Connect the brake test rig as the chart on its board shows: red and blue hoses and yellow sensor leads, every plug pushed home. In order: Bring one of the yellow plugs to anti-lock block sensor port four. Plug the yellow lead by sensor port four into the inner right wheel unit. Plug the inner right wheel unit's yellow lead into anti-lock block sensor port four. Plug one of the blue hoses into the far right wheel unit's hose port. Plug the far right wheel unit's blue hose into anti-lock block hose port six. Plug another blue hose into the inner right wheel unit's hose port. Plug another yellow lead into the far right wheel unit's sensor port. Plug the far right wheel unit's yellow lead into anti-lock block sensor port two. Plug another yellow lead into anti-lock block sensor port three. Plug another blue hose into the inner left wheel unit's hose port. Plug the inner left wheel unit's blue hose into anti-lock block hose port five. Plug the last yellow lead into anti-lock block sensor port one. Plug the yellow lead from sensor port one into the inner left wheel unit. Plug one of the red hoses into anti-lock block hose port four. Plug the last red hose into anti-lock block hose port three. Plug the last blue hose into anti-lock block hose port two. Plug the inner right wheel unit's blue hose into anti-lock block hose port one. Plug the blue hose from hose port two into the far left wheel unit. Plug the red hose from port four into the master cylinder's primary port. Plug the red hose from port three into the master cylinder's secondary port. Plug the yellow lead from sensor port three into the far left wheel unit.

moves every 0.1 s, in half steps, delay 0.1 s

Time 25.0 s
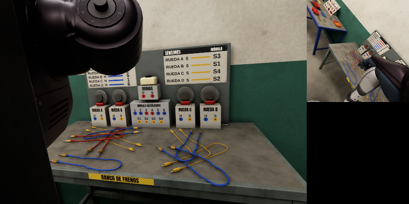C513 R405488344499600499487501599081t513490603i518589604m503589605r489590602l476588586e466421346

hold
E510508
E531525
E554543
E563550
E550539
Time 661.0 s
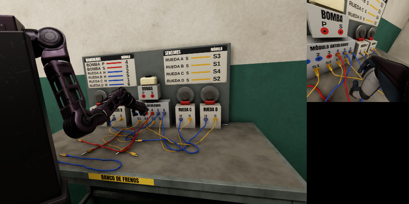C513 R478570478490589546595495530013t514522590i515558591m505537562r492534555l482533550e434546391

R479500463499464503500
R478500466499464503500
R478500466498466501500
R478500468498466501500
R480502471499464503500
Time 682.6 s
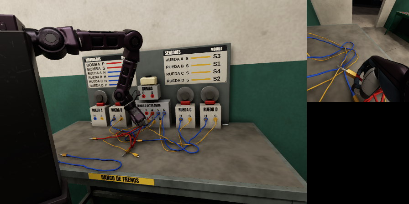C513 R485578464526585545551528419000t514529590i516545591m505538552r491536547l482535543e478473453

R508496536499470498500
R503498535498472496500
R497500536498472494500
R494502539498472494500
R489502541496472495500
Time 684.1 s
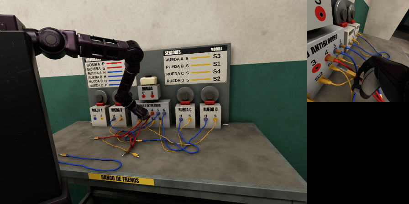C513 R482581495506589545594510468000t514529590i516545591m505538552r491536547l482535543e478487451

R493508514496494495500e489512515
R493508514496494495500e486506523
R494506517498494494500e483502528
R493508520498492494500e479502532
R499502524497492493500e477496535
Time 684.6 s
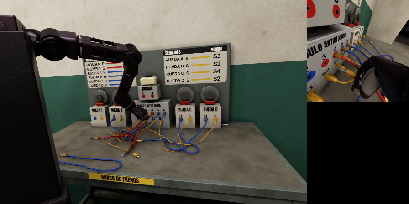C513 R481584499508590543596504474000t514529590i516545591m505538552r491536547l482535543e475489456

R500498517498494494500e483494526
hold
hold
hold
hold
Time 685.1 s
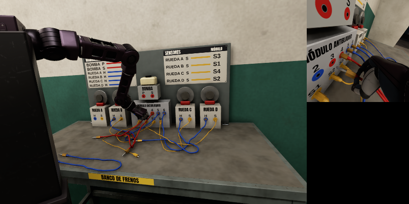C513 R481584502509590542597501478000t514529590i516545591m505538552r491536547l482535543e472489461

hold
R498498501499502498500
R501496502
R500496504498504501500
R502496506498506501500e493496509
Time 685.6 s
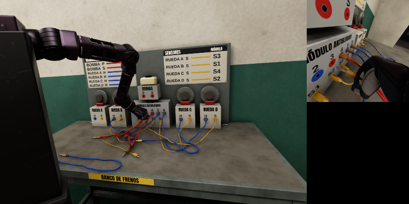C513 R481584502510590542597500477000t514529590i516545591m505538552r491536547l482535543e472489461

R500496506497506499500e489496515
R500496506497506499500e489494515
R500496506e492496512
R502496504499504498500
hold
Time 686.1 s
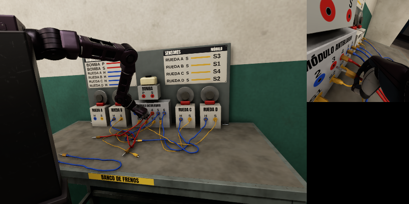C513 R482583504511591540596500472000t514529590i516545591m505538552r491536547l482535543e470488464

hold
R497498499
hold
hold
hold
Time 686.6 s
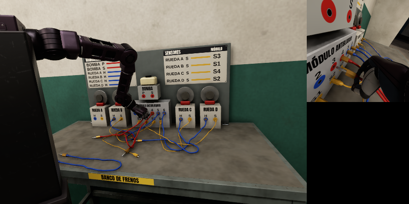C513 R482583504513591539596499471000t514529590i516545591m505538552r491536547l482535543e469488464

hold
R498498496
hold
hold
hold
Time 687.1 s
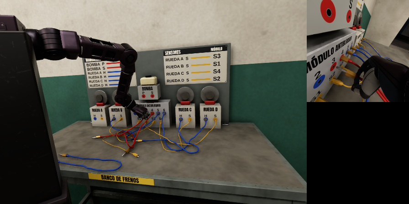C513 R482583504513591539596499471000t514529590i516545591m505538552r491536547l482535543e469487464

R498500501
R499500503
R497500503
R497500503
hold
